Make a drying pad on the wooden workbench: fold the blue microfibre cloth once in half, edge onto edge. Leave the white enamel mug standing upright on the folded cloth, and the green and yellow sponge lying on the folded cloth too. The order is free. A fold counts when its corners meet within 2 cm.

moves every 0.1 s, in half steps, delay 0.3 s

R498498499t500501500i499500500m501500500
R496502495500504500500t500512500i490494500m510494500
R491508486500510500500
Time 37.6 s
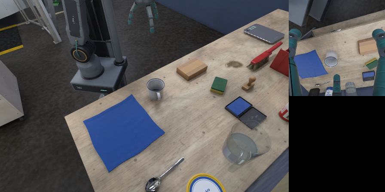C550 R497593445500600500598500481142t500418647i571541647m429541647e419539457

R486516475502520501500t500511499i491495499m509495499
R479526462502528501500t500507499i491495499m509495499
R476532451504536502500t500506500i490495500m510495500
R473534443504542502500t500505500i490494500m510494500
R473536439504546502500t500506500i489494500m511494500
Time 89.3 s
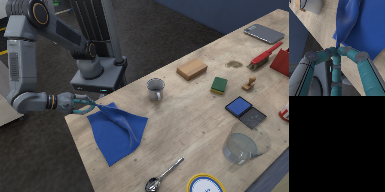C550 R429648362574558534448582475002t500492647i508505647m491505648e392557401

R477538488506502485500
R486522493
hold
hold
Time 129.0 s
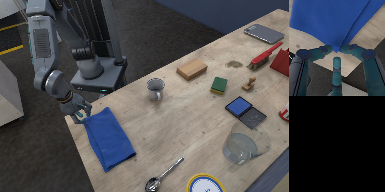C550 R421653352511599506415512448031t500476647i520512647m480512646e406549414

R594424519506520489500t500473500i523513500m477513500
R610432523504522488500i514508499m486508499
R619438526505522487500t500494499
R624438531505522487500
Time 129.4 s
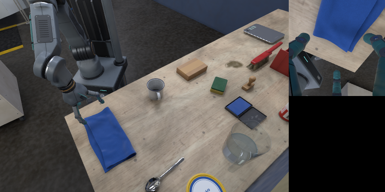C550 R429642354514599507412515455115t500433648i557533648m443533648e407546420

R629444533505520487500t500498499
R633452535505520487500
R633464535505520487500t500501500
R633474535505522487500
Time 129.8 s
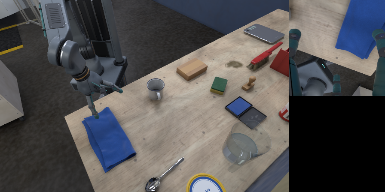C550 R450630358521597507408522468142t500417647i571541647m429541647e411545424

R628486535503522486500
R628494535500520487500
R626498536500520487500
R626498536500518487500
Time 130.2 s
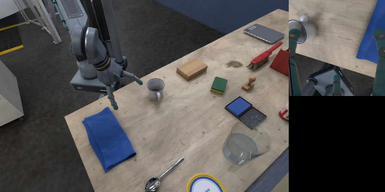C550 R472625364528596506407529479142t500418647i571541647m429541647e417545427

R627498537501518485500
R628498540501518485500
R628504540501520485500
R631506539499520484500
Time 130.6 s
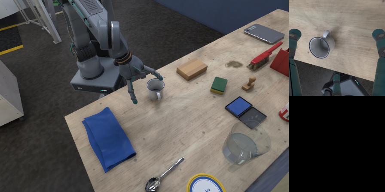C550 R493624370535594503407535490142t500418647i571541647m429541647e423546428

R630508536499520484500
R632506532498518486500
R630506532500518487500
R632506532500518487500
